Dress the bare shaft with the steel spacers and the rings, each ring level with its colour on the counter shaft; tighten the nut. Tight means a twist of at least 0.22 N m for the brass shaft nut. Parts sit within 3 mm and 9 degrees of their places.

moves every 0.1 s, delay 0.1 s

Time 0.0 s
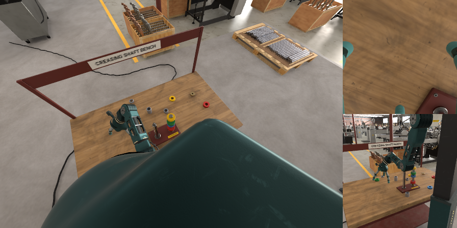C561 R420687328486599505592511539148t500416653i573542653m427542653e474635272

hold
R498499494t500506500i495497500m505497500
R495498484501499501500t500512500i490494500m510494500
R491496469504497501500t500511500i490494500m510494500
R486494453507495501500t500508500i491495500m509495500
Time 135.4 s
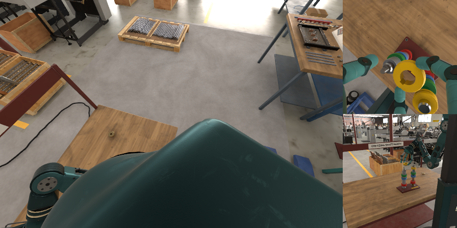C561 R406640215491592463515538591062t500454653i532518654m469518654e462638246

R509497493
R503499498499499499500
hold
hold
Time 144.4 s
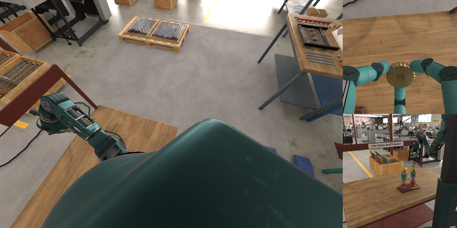C561 R366643311479597513577509563037t500475652i523514652m476514652e440616279

R499496499i471485484m528485485
Ri471485484m528485484
Ri471485484m528485484
Ri471486484m528486484 B500500501
Ri471486484m528486484 B498500507
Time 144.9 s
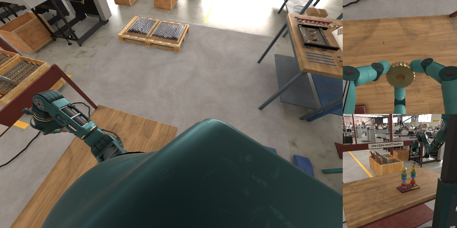C561 R365641310478597512576509564037t500475652i523514652m476514652e439615279

Ri471486484m528486484 B495500518
Ri471486484m528486485 B492500532
R500499497i471486484m528486485 B488500544
Ri471486484m528486485 B485499555
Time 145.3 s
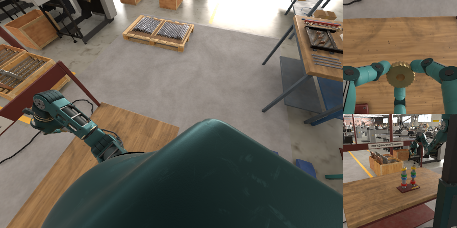C561 R365641310478597512576509564037t500475652i524514652m476514652e439615278

Ri471486484m528486484 B483499564
R500498498i471486484m528486484 B482499570
Ri471486484m528486485 B480499573
Ri471486484m528486485 B479499576
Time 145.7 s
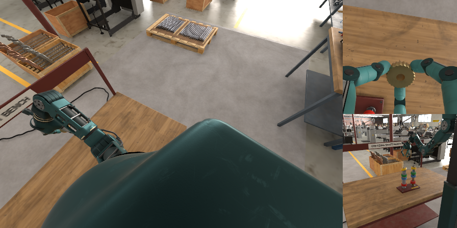C561 R365641310478597512576509564037t500475652i524514652m476514652e439615279

Ri471486484m528486485 B480498577
Ri471486484m528486485 B481498575
Ri471486484m528486485 B481499569
Ri471486484m528486484 B483499560
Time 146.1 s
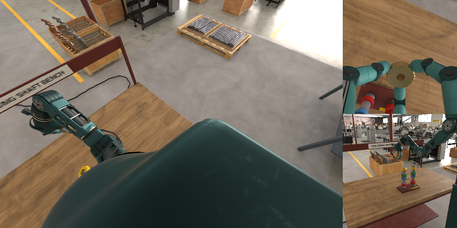C561 R364641310478597512576509564037t500475652i524514652m476514652e439615279

Ri471486484m528486484 B486499552
Ri471486484m528486485 B489499542
R501500502i471486484m528486485 B492499529
Ri471486484m528486485 B496500516
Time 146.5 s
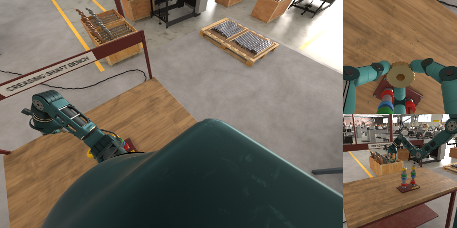C561 R364640310478597513576509564037t500475652i524514652m476514652e438615279

R501500503i471486484m528486485 B496500503
Ri471486484m528486485 B487500494
Ri471487484m528486484 B472500487
Ri471487484m528487484 B457500481
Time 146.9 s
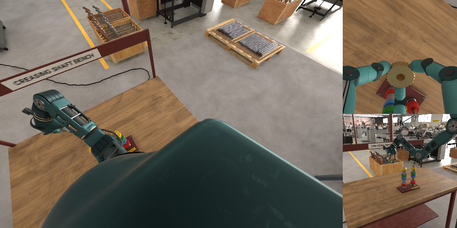C561 R365641310479597512577509564037t500475652i524514652m476514652e440615278

Ri471487484m528487484 B447501477
Ri471487484m528487485 B443501474
Ri470487484m528487485 B444501475
Ri470487484m528487485 B450501478
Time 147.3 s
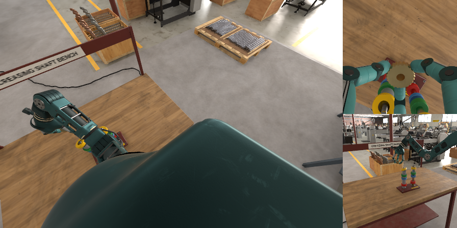C561 R365640310478597513576509564037t500475652i524514652m476514652e438615279

Ri470487484m528487485 B460501483
Ri470487484m528487485 B475500490
Ri470487484m528487485 B490500497
Ri470487484m528487485
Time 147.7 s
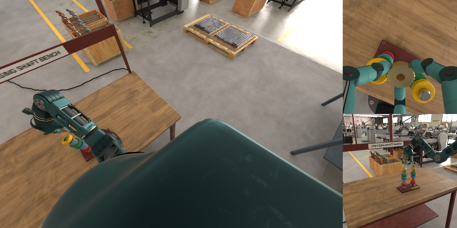C561 R365640311478597513576509564037t500475652i524514652m476514652e438615280

Ri470487484m528487485
Ri470487484m529487485
R501499499i470487484m529487485
Ri470487484m529487484
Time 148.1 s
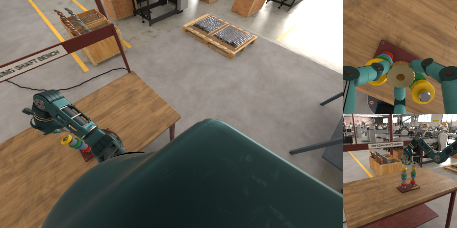C561 R365641310479597512576509564037t500475652i524514652m476514652e440615278

Ri470487484m529487484
Ri470487484m529487484
Ri470487484m529487485
Ri470487484m529487484
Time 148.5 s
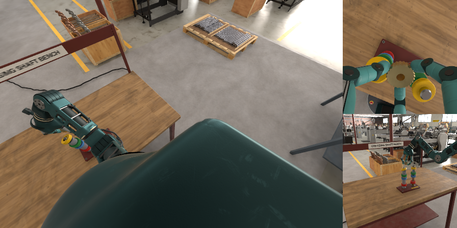C561 R365640310478597513576509564037t500475652i524514652m476514652e439615279

R500498499t500520491i470487484m529487484
R499491497499500498500i470487484m529487484
R498486495498499496500i470487484m529488484
R497484493495498493500i470487484m529488484
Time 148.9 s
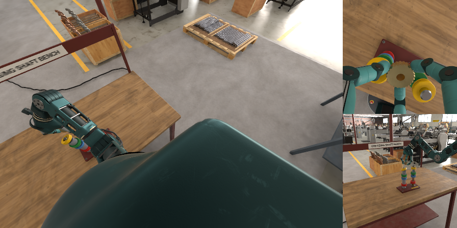C561 R364639310480597511576508564037t500475652i524514652m476514652e436612280

R499486492493497491500i470487484m529488484
R504493490494496490500i470487484m529488484
R509501488496495490500i470487484m529488484
R509506489497497492500i470488484m529488484
